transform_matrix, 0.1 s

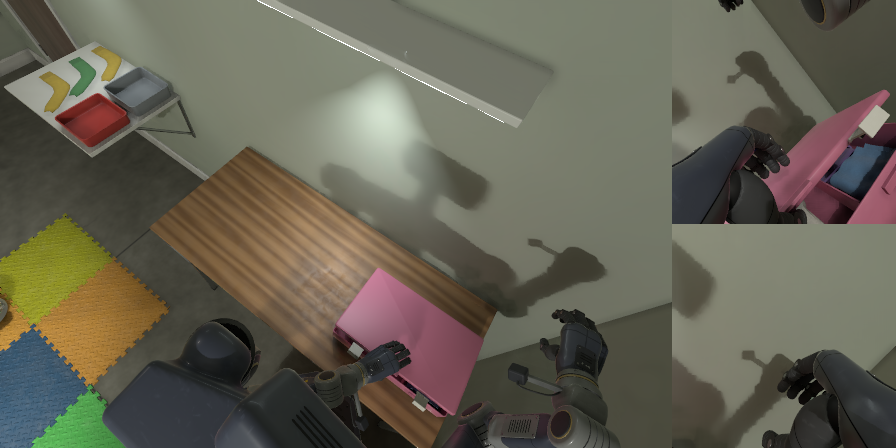R 518 -296 477, 51 4 -86, 86 7 51, 44, tips 15 17 124, 21 76 125, 4 77 125, -13 77 122, -27 79 109. L 344 -101 141, 49 -29 -82, -71 41 -57, 50, tips 15 -14 124, 21 -79 125, 4 -80 125, -13 -80 122, -27 -82 109. Base. Camera 113 18 1161, 43 25 -87, 58 -81 6
right matrix: -0.080 0.856 0.511 0.518 0.997 0.069 0.040 -0.296 -0.001 0.512 -0.859 0.477; gripper: 0.044; thumb: 0.015 0.017 0.124; index: 0.021 0.076 0.125; middle: 0.004 0.077 0.125; ring: -0.013 0.077 0.122; little: -0.027 0.079 0.109
left matrix: -0.503 -0.712 0.489 0.344 -0.864 0.412 -0.290 -0.101 0.005 -0.568 -0.823 0.141; gripper: 0.050; thumb: 0.015 -0.014 0.124; index: 0.021 -0.079 0.125; middle: 0.004 -0.080 0.125; ring: -0.013 -0.080 0.122; little: -0.027 -0.082 0.109
base: 0.000 0.000 0.000

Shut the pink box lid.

right matrix: -0.080 0.856 0.511 0.518 0.997 0.069 0.041 -0.296 0.000 0.512 -0.859 0.477; gripper: 0.045; thumb: 0.015 0.017 0.125; index: 0.021 0.077 0.125; ring: -0.012 0.077 0.121
left matrix: -0.503 -0.713 0.489 0.341 -0.864 0.411 -0.289 -0.102 0.005 -0.568 -0.823 0.122; gripper: 0.046; thumb: 0.015 -0.018 0.124; index: 0.021 -0.080 0.125
